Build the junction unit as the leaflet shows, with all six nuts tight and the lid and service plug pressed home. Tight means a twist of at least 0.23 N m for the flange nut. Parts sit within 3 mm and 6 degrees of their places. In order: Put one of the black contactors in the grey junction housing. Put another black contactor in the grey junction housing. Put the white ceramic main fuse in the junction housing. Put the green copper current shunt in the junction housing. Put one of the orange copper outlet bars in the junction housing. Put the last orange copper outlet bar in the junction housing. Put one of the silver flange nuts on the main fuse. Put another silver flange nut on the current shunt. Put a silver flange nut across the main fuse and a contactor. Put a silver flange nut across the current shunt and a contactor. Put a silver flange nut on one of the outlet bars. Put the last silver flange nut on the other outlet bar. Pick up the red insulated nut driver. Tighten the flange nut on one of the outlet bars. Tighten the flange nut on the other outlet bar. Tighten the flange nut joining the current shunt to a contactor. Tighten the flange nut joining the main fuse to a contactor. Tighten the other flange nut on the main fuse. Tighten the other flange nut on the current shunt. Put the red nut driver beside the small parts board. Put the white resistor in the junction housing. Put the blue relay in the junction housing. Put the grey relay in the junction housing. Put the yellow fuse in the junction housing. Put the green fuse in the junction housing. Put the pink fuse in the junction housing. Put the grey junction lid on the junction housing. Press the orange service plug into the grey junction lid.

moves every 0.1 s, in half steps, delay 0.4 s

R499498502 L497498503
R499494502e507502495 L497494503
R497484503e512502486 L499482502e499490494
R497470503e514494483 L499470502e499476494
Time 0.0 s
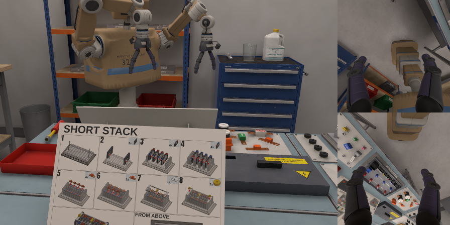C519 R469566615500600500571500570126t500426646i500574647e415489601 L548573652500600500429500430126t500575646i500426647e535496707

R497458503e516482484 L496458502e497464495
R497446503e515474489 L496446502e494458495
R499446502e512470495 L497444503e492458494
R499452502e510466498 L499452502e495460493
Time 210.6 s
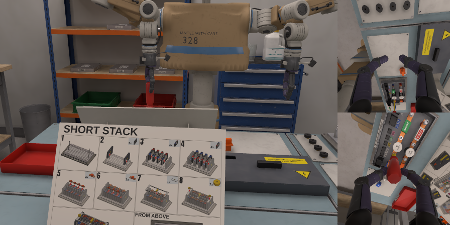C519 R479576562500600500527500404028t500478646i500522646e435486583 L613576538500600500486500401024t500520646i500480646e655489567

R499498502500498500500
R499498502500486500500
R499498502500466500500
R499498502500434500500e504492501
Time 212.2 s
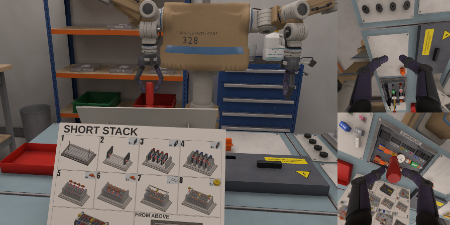C519 R479576561500600500587500549039t500472646i500528646e437481584 L613576538500600500486500401024t500520646i500480646e655488567

R500496503500390500500
R500496503498388499500
R497498503498390499500e506490502
R497498503500390500500
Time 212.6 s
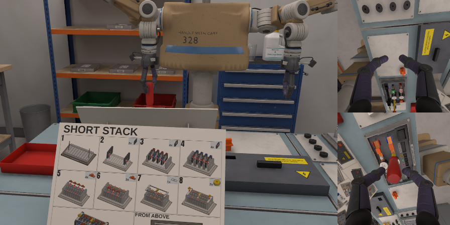C519 R479577561500600500522500598039t500472646i500528646e438479584 L613576538500600500486500401024t500520646i500480646e655489567

R499498502500388500500
R499498502500388500500
R499498502498390499500
R500498503498388499500
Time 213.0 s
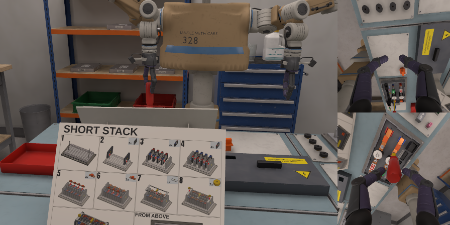C519 R479576561500600500443500582039t500472646i500528646e439477584 L613576538500600500486500401024t500520646i500480646e655489567

R499498504500388500500e498504499
R499498504500390500500
R499498502500388500500
R499496502500390500500
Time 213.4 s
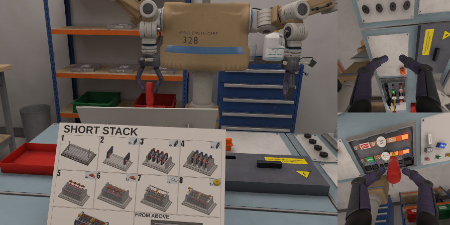C519 R479576561500600500401500513039t500472646i500528646e439476585 L614576538500600500486500401024t500520646i500480646e655489567

R497496503500398500500
R499498504500436500500e507494501
hold
hold
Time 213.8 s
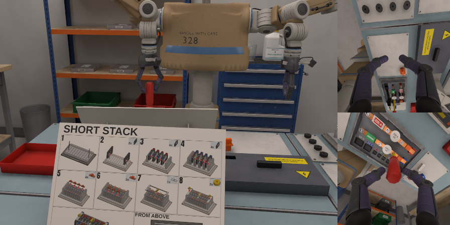C519 R479576561500600500424500435039t500472646i500528646e440476585 L613576538500600500486500401024t500520646i500480646e655489567

R499498502501500498500
hold
R497498503500500500500
Rt500504500i500495500
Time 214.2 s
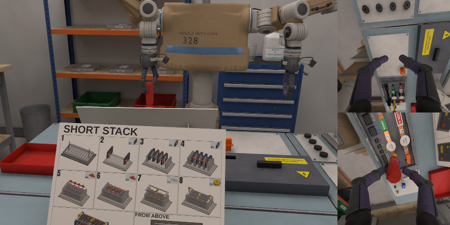C519 R479576561500600500454500411039t500472646i500528646e440475585 L614576538500600500486500401024t500520646i500480646e655489567

hold
R500498503500502500500t500504500
R500498503500512500500t500504500i500495500
R500498503500528500500t500507498i500489497
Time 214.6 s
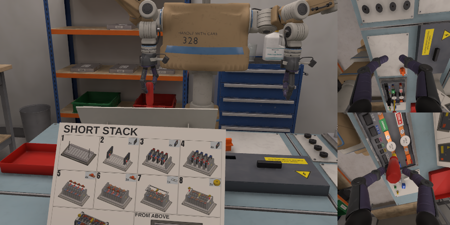C519 R479576561500600500454500411039t500472646i500527646e440475585 L613576538500600500486500401024t500520646i500480646e655489567

R497498503500562500500t500503500i500497500
R497498503500594500500t500509497i500486495
R500498503499608502500t500517493i500475489e498506496
R500498503499610502500t500521491i500470485
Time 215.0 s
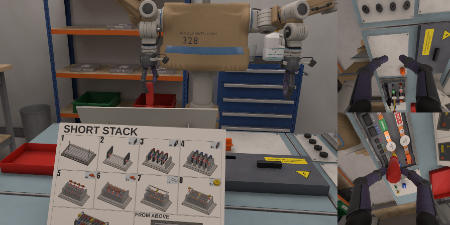C519 R479576561500600500448500415028t500477646i500522647e440475585 L614576538500600500486500401024t500520646i500480646e655489567

R500496503500612500500t500518493i500473488
R499496502500612500500i500474489
R499498502500612500500t500517494e498506496
R499496504499612502500t500516494i500475490
